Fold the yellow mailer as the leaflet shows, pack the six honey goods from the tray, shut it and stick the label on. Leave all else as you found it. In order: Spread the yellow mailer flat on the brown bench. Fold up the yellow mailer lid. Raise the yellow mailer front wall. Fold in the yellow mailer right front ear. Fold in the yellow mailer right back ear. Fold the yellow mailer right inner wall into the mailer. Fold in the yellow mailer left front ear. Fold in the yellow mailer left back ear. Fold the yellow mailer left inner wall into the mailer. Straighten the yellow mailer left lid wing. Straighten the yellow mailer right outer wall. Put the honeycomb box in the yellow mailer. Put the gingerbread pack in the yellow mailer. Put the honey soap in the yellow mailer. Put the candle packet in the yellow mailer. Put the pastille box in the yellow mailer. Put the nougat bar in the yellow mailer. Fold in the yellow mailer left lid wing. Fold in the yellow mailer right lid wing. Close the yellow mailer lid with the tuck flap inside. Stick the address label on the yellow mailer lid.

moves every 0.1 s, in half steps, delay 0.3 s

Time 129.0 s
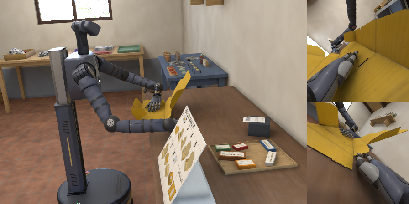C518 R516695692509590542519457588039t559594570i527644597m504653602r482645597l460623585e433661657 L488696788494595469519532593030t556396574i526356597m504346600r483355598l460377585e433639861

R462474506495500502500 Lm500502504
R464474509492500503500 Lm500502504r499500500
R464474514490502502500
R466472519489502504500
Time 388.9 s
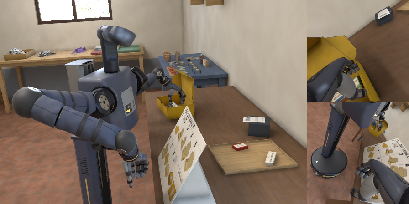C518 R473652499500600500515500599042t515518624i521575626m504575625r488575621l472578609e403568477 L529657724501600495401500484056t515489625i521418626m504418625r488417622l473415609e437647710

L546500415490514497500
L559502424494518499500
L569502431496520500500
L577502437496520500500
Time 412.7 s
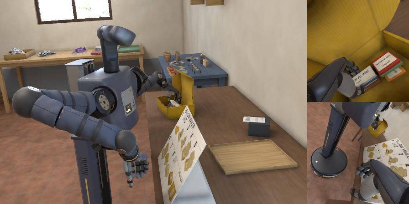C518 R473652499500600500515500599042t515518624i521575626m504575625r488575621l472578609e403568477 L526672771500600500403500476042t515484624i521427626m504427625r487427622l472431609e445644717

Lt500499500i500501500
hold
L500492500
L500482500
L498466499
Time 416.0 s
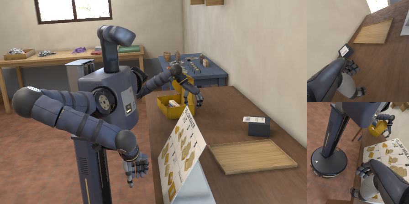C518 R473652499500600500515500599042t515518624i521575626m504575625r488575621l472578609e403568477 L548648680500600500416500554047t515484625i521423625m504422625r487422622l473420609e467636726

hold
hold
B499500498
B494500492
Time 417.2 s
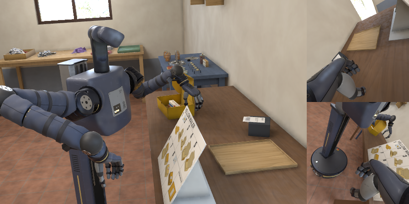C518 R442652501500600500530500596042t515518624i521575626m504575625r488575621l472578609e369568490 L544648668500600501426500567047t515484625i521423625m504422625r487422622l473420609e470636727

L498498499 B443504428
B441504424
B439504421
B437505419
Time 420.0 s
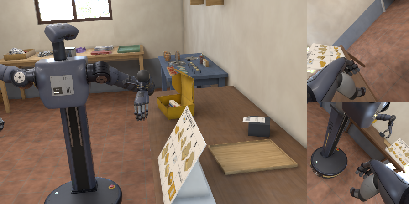C518 R277652647500600500596500528042t515518624i521575626m504575625r488575621l472578609e228568701 L473648654501600500516500599047t515484625i521423625m504422625r487422622l473420609e481636747

B451499505
B461499504
B472499502
B486499502
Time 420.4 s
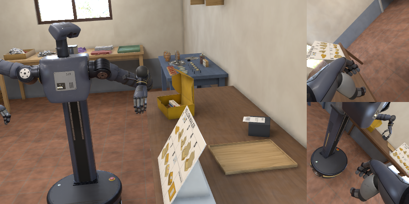C518 R275651672500600499596501528042t515518624i521575626m504575625r488575621l472578609e225568724 L470647680501600500515500599047t515484625i521423625m504422625r487422622l473420609e478636772

B497499503
B503499506
B505499511
B506499518
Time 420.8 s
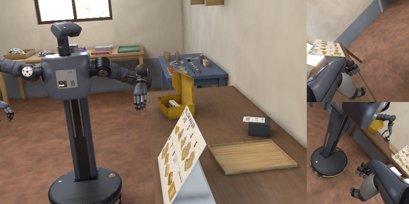C518 R275652678500600499596500529042t515518624i521575626m504575625r488575621l472578609e225568731 L470647688501600500514500599047t515484625i521423625m504422625r487422622l473420609e477636781

B507499525
B508499532
L503500499500498500500 B510499539
B512499545
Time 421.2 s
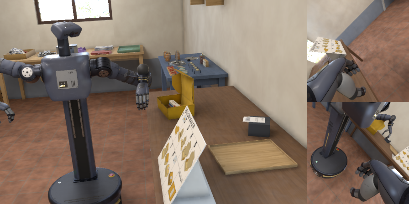C518 R279652671500600500594500534042t515518624i521575626m504575625r488575621l472578609e226568721 L474647692501600500509500600047t515484625i521423625m504422625r487422622l473420609e476636785

R501500498 B513499551
B514500557
L499502502 B515500562
B517500566
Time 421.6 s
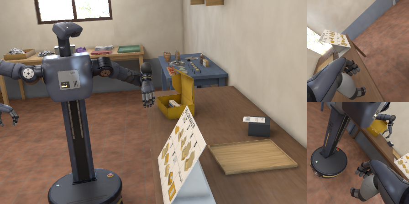C518 R292652657500600500589500546042t515518624i521575626m504575625r488575621l472578609e233568700 L482647702501600500495500600047t515484625i521423625m504422625r487422622l473420609e472636796

R503500499 L502500501 B518500571
B519500576
B520501580
B521501583
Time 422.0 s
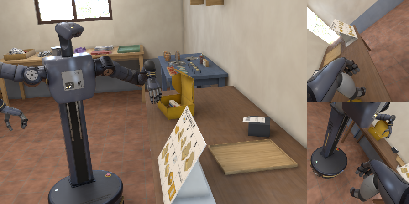C518 R317652638500600500577500564042t515518624i521575626m504575625r488575621l472578609e247568671 L493648724501600500473500596047t515484625i521423625m504422625r487422622l473420609e464636810

B521501586
B522501587
L499500502 B522501589
B522501591
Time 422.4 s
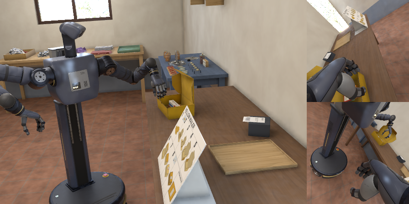C518 R344652625500600500562500579042t515518624i521575626m504575625r488575621l472578609e272568639 L498648745501600500454500589047t515484625i521423625m504422625r487422622l473420609e450636826

B523502592
B523502592
B522502590
B522502588
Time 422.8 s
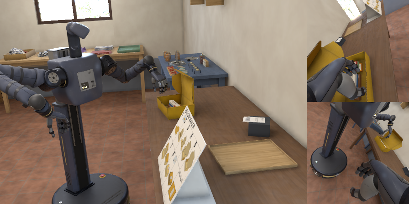C518 R379652617500600500540500592042t515518624i521575626m504575625r488575621l472578609e306568613 L498647772501600500433500574047t515484625i521423625m504422625r487422622l473420609e432636838

B522502586
B521502584
B521502580
L500500500 B520502576
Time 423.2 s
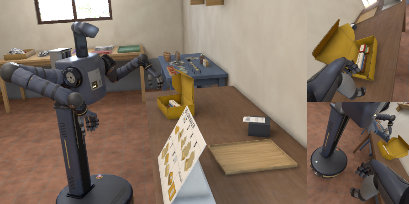C518 R416652619500600500515500599042t515518624i521575626m504575625r488575621l472578609e347569596 L492647799500600500416500555047t515484625i521423625m504422625r487422622l473420609e410636846

B519501573
B517501568
B516501564
B515501559
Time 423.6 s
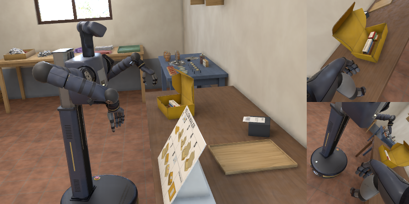C518 R448652628500600500493500600042t515518624i521575626m504575625r488575621l472578609e385569590 L481648820500600501406500535047t515484625i521423625m504422625r487422622l473420609e391636848

B514501553
R498500499 L501500498 B512501547
B511501541
B509501535
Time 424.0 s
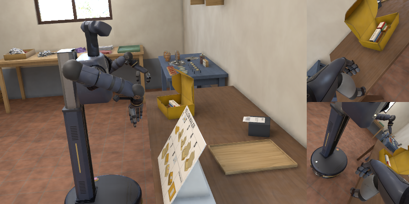C518 R470652640500600500475500597042t515518624i521575626m504575625r488575621l472578609e415569591 L468648835500600501402500518047t515484625i521423625m504422625r487422622l473420609e375636846

B508501528
B506501522
B504500515
R499500497 L503500499 B502500509
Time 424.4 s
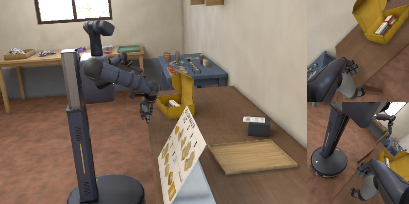C518 R483652649500600500465500593042t515518624i521575626m504575625r488575621l472578609e434568595 L460648843500600501400500507047t515484625i521423625m504422625r487422622l473420609e366636844

hold
R498500499
hold
hold
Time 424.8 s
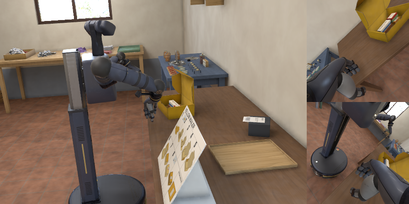C518 R486652652500600500462500592042t515518624i521575626m504575625r488575621l472578609e439568596 L458648845500600501400500503047t515484625i521423625m504422625r487422622l473420609e364636843

hold
Lt500501500i500497501m500499500
Lt500508501i501489502m501494501r500509497l500503500
Lt500518500i502483501m501484501r501525484l503520495
Lt500524499i503478499m502476501r502537461l506536480
Lt501520498i502485498m502478499r502526454l506536459
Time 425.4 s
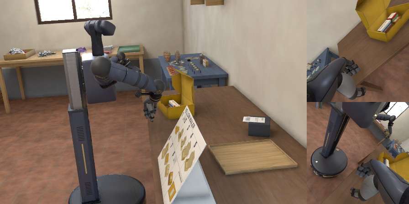C518 R486652652500600500462500592042t515518624i521575626m504575625r488575621l472578609e438568596 L458648845500600501400500503049t515485625i521421626m504422625r487422622l473420609e364636843

Li501490498r501512465l502521460
hold
Lr501500496
Rt500502500i500498500m500498500r500499500l500499500 Lt500499500i500501500m500502500r501500496l500499495
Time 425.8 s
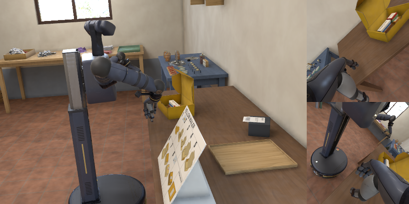C518 R486652652500600500462500592042t515518624i521575626m504575625r488575621l472578609e438568596 L458648845500600501400500503096t515510624i523398626m506397626r489459578l477461579e364636843

R505498504502500501500t500505500i500495500m500495500r500495500l500496500 L512494497494494495500t500491501i500510500m500510500l500499496
R511498510504502502500i500495500 L532484493488486488500t499484501i500511500m500512500r500500497
R518496513505502503500t499504500i500494500m500495500r500495500l500496500 L544478492484480483500t499485501i500508499m500512500
R522496515506502501500t499504500i500494500m500495500r500495500l500496500 L546478491483478481500t500488500i500509499m500512500
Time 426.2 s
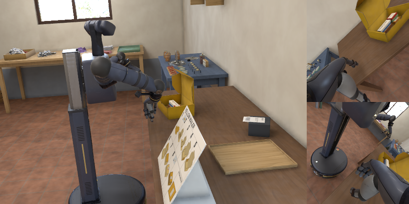C518 R486652652500600500462500592040t516519624i521574626m504574625r488575621l472577609e439569596 L458648845500600500400500503096t516511623i523399626m506395625r490460568l479462562e364636843

R524494518508502502500i500494500m500495500r500495500l500495500 L546478491483478481500t500487500i500512500m500512500
R529492523510504503500t500504500i500494500m500495500r500495500l500495500 L546476493483480481500t500487500i500512500m500512500
R537492529512504503500t500504500i500494500m500495500r500495500l500495500 L546476493483480481500t500488500i500512500m500512500
R542492532512506503500t500504500i500494500m500495500r500495500l500494500 L546476493483480481500t501500500i500501500m500501500
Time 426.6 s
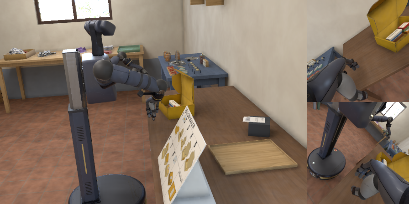C518 R491651655499600505463495593026t515525624i521566626m504567625r488567622l472571610e442574595 L469642842516598488402514485062t515491624i523414625m506414625r490460566l478461560e368638845

R548492534513506504500t500504500i500494500m500495500r500495500l500494500 L544474492483480481500t501491499i500506500m500505499r500500498l501500499
R549490537515506505500t500504500m500495500r500495500l500494500 L543474494485478481500t500498500m500505500r499500500l501500500
R550490540516506503500t500504500m500495500r500495500l500495500 L543474494485478481500t499497500m500505500r500500501
R550490540516506503500t500504500 L542474496483480481500t500497500i500502500r500500501
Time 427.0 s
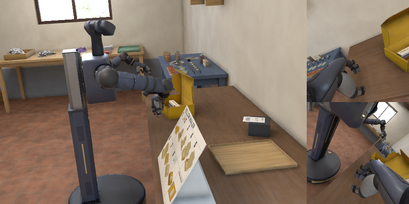C518 R498649661496599512467487593017t515529624i521560626m504562625r488562622l472565610e449587593 L478638841529593480407523471046t515483625i523423625m506422625r490460566l478461560e373640846

R550490540515506505500t500505500 L539472497483480481500t501483496i499508498m500507498r500499498l500500498e522506506
R548492539513506504500t500505500 L538474499483478481500t499500500i501500500m500501500r500499500l499500500
R548492539514506503500t500505499i500497499m500499500 L537474498483478481500t499504500i501498500r500500501l500500501
R550492540516506503500t500501500i500499500m499500500 L534474499483480481500i501496501r500500501l500500501
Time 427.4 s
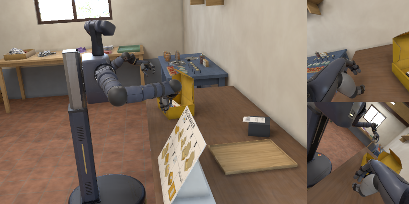C518 R510646671493596526472473592007t515534624i521556626m504556625r488556622l472559610e458610596 L489631839548584474418531451031t516474624i523429625m506428625r490460566l479461559e378641848

R551492538515506505500m500501500 L534474499482480482500t500504501
R549492537515506505500t500499500i500501500m500501500 L534474499482480482500
R549492537514506503500 L534474499483478481500
R550494535514506503500 L531476500485478481500
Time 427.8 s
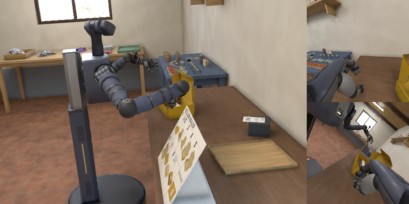C518 R520645679491593536477463590002t515538624i521555625m504556625r488556622l472559610e467623604 L496625839561574472430534437035t514478624i524428625m506428625r490460566l478461560e384644848

R552492534514504503500 L530476499485480481500
R553492532514504503500 L530476499483480481500
R553494532514504503500 L527478500482480482500
R552494530514502503500 L524480501482478482500e549528477
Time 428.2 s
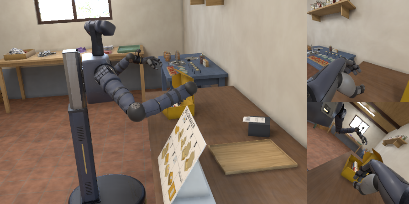C518 R530643687490588546481453586004t515537624i521556625m504556625r488556622l472559610e476630613 L504619839575562475446534423036t515479625i524428625m506428625r490459566l478461560e394649846

R552496530513502502500 L522480500483478481500
R554496531513502502500 L520480501483480481500
R553496532514502503500 L518486500485480486500
R550494535515502501500 L517494497487480489500
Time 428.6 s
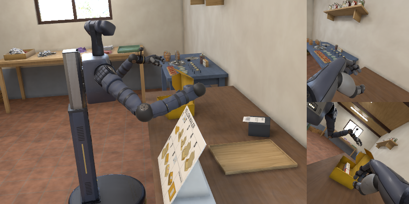C518 R542641694489583555484444581004t515537624i521556625m504556625r488556622l472559610e485633623 L510614839586547480464529411036t515479625i524428625m506428625r490459566l478461560e405656841

R542496542514502503500 L513504486489482495500
R534496550514502503500 L512512475489482499500
R526498552513502502500 L511518463490482502500
R519498547511502501500 L509522453492484503500
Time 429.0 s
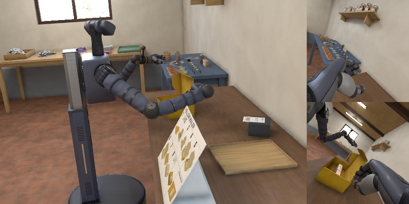C518 R554640704488575565486434574004t515537624i521556625m504556625r488556622l472559610e493634635 L515612838593536490481521404036t515479625i524428625m506428625r490459566l478461560e415662834

R515498543508502502500 L507522444492484503500e544518455
R509498540504502500500 L505522434490484502500e547516449
R504500533503500499500 L506526427492484503500e547516440
R503500526503500499500 L506526423491484505500e546516433
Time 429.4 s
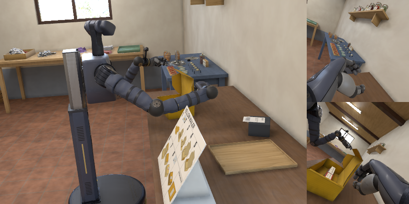C518 R559639714487569571488428568004t515537624i521556625m504556625r488556622l472559610e497635643 L517616829593537499494514401036t515479625i524428625m506428625r490459566l478461560e425666824

R502500519 L503524415489484504500e547512427
R502500514502500501500 L503524411490484502500e541510424
R501500512 L502526410492484503500e536508422
R500500509 L502528410492484503500e531506422
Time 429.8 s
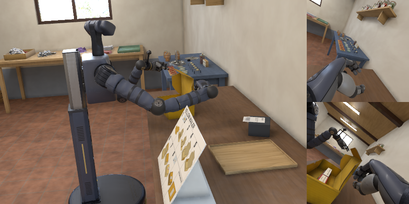C518 R560639720487568572488427567004t515537624i521556625m504556625r488556622l472559610e498635647 L518621815592539507504507400036t515479625i524428625m506428625r490459566l478461560e435669810

R499500506 L502520436495488502500
L501506474
R499498502 L499500497
hold
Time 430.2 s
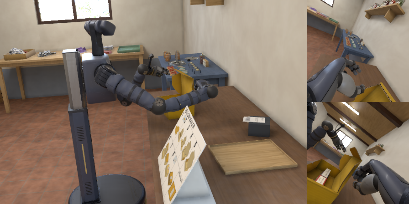C518 R560640722487568573488426567004t515537624i521556625m504556625r488556622l472559610e499635649 L518627796590541515516501401036t515479625i524428625m506428625r490459566l478461560e441671795

hold
hold
L516508503
L530516508
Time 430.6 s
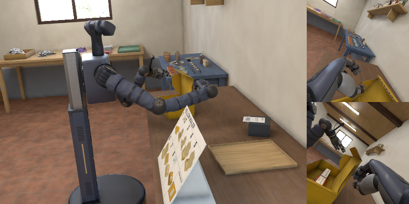C518 R560639723487568572488426567004t515537624i521556625m504556625r488556622l472559610e499635649 L518627795589542516517501402036t515479625i524428625m506428625r490459566l478461560e441671794

L542522509499502502500
L548522510
L541520507500502500500e505494509
L530514506e504496511
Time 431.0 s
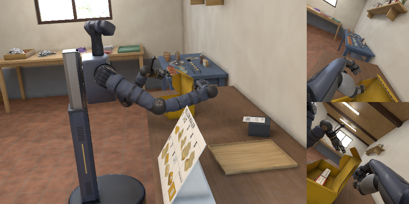C518 R560639723487568573488426567004t515537624i521556625m504556625r488556622l472559610e499635649 L522629796589542516517501401036t515479625i524428625m506428625r490459566l478461560e442671794

L520510505
L512506503
hold
L500500500
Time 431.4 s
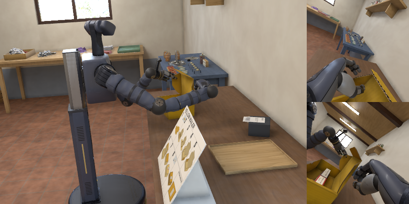C518 R560639722487568573488426567004t515537624i521556625m504556625r488556622l472559610e499635649 L531633797589542515516501401036t515479625i524428625m506428625r490459566l478461560e443670795

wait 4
L499500502
hold
hold
hold
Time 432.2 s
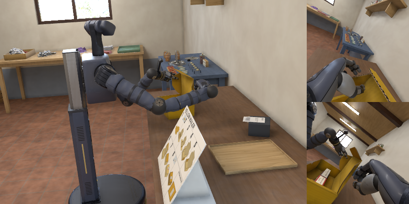C518 R560639722487568573488426567004t515537624i521556625m504556625r488556622l472559610e499635649 L531634798589542515516501401036t515479625i524428625m506428625r490459566l478461560e443670795

Lt500494500i500505500m500505500
hold
Lt500494500i500505500m500505500
Lt500495500i500505500m500505500
Lt500495500i500505500m500505500
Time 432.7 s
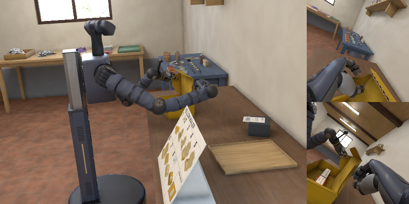C518 R560639722487568573488426567004t515537624i521556625m504556625r488556622l472559610e499635649 L531634798589542515516501401028t515475625i524431625m506431625r490459566l478461560e443670795

Lt500495500i500505500m500505500
Lt500495500i500505500m500505500
Lt500495500i500505500m500505500
Lt500495500i500505500m500505500
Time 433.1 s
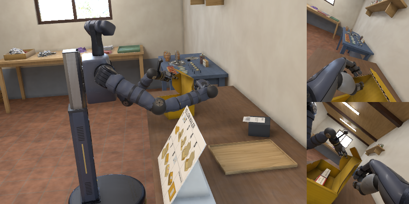C518 R560639722487568573488426567004t515537624i521556625m504556625r488556622l472559610e499635649 L531634798589542515516501401017t515469625i524437625m506437625r490459566l478461560e443670795

Lt500495500i500505500m500505500
Lt500494500i500505500m500505500
Lt500494500i500506500m500505500
Lt500497499i499503500m500501500
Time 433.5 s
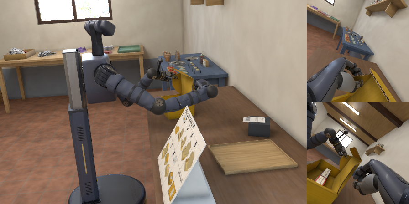C518 R560639722487568573488426567004t515537624i521556625m504556625r488556622l472559610e499635649 L531634798589542515516501401004t515463625i524444626m506444625r490459566l478461560e443670795

Lt501485494i498506497m499506496r500500499l501500499
Lt503473487i497511494m499512493r500500497l501500497
Lt505465481i496515492m499516490
Lr500500497l501500497
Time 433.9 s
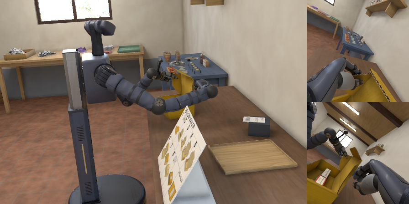C518 R560639722487568573488426567004t515537624i521556625m504556625r488556622l472559610e499635649 L531634798589542515516501401000t515460625i524447626m506446626r490459566l479461560e443670795

Lt505468483i496516493r500500497l501500497
R496500505 Li498516492m501517490
R487500509 L499502502i500517492r500500497l500500498
R478500509500504500500 Lr500500497l500500498
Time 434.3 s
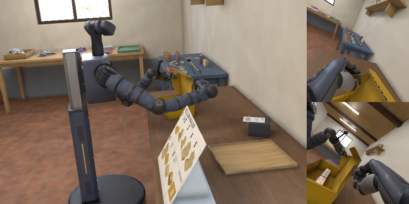C518 R560639722487568573488426567004t515537624i521556625m504556625r488556622l472559610e499635649 L531633798590542515516501401000t513458624i520446625m504446625r490460562l479461556e443670795

R474500507502508501500
R473500505502510501500 L500500500
R474500507500512500500 L501500498498498499500t506468483r500499498l500499499
R475500510500514500500 L502500496498496499500
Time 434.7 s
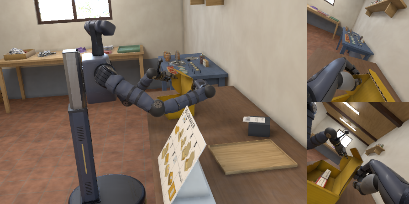C518 R556639724489567573490426567004t515537624i521556625m504556625r488556622l472559610e496639645 L531633798590542515516501401000t513458624i518447625m504446625r490460559l479461553e443670795

R474500512500514500500 L503500495
R474502512500514500500 L503502493500498500500t505468483r499499499l500499499
R475502515501514498500i500501501 L503502493500496500500
R478500518501516498500 L503502493
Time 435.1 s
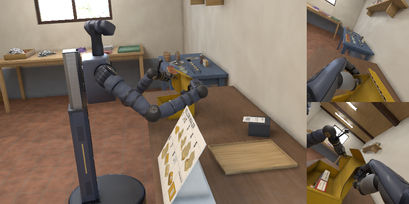C518 R550639726498568574498426568003t515537624i521555625m504556625r488556622l472559610e489643638 L531633797589542516518501402000t513458624i519447625m504446625r490459557l479460552e443670794

R481500520502516501500i500502501 L503500493500498500500r500498499l500499499
R483500521502514501500 L503500495500498500500
R485500522500512500500i500504501 L503500495500496500500
R489500519500510500500
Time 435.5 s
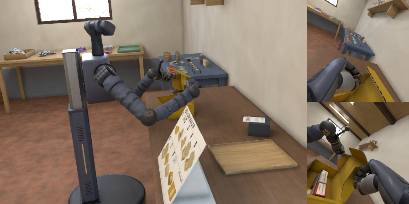C518 R546639729506567574504426567003t515537624i521554625m504556625r488556622l472559610e484645633 L532633796589542518520501402000t513458624i519446625m504447624r490458556l478459551e444669793

R493500514500508500500i500505501 L502500496t503468483m501515492
R494500513500506500500
R497500512500504500500 L501502498
R497500510500502500500e497508505 L500502500499498502500
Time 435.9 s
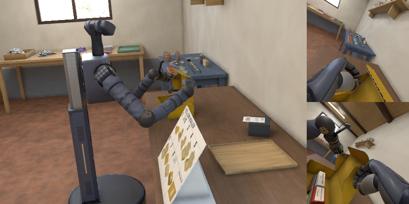C518 R544639733511567573510426566003t515537624i521555625m504556625r488556622l472559610e482645631 L532633795589542520522501402000t514458624i518446625m504447624r490457556l478458551e445669791

R499500506500502500500 L500502500
hold
Rm500502501
Ri501501500
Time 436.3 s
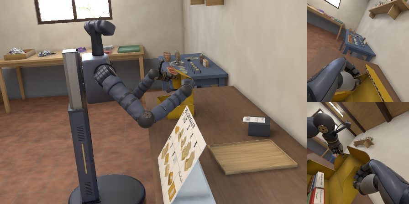C518 R544639734514567573512426566004t515537624i521557626m504554625r488556622l472559610e482646631 L532633795588542521523501403000t513458624i518446625m502447624r490457556l478458551e446669791

R497502501i501500500m500503501 L496504500499500497500t502468483m503514492
R491506500 L488506497501500494500
R485508499i500499500m500503502 L482508496501502494500
R485508499m500503502 L480506495502502492500
R484510497i499499500m500503502 L478508494502500492500
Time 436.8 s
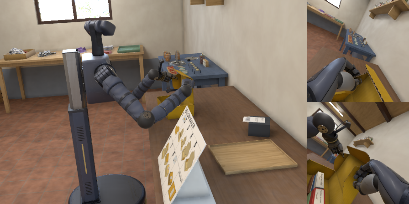C518 R543640734514567573512426566004t515537624i522558626m504555625r488556622l472559610e481647631 L531634794589540521523501403000t513458624i518446625m505447624r490457556l478458551e444670791

R482512496m500503501 L477508493503500490500e474510512
R480512495i500499500 L476510490503500490500
R482512496 L478512491503502490500t500468483i501518491
R486514497 L480512495503502490500
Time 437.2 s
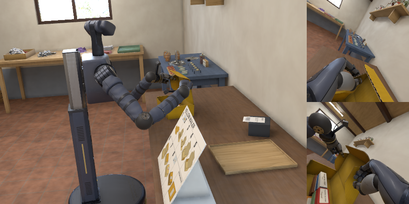C518 R539642733514567573512426566004t515537624i521557626m504556626r488556622l472559610e478647628 L527635793591534522523501403000t513458624i519446625m505447624r490457556l478458551e439672793

R487514498 L482512496503500490500
R490514497 L483512494502500492500i499516493
R490512497 L486512493503500495500
R494508499 L491510496502502496500i499515494m499515491
